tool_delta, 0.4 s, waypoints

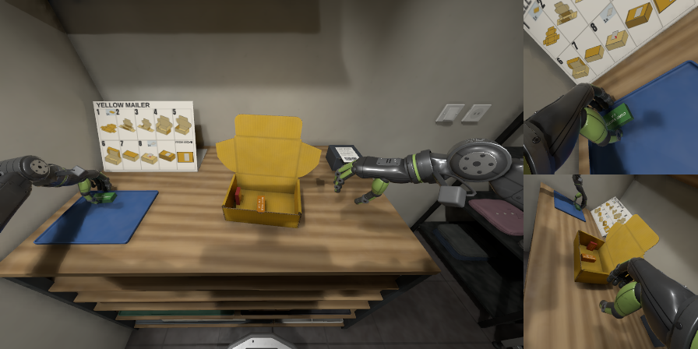R 227 331 317, -21 97 14, -78 -25 58, 40, tips 15 19 124, 21 73 126, 4 74 126, -12 75 122, -28 76 109. L -589 468 445, 0 100 0, 9 0 -100, 51, tips 15 -14 124, 21 -80 125, 4 -80 125, -12 -80 121, -28 -83 110. Base. Head 0 40. Camera 502, 0 64 77, 100 0 0

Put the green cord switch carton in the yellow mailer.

R500500500t500500500i500500500r500500500l500500500 L500500513500500500501t500500500i500500500m500500500r500500500l500500500 B500500500
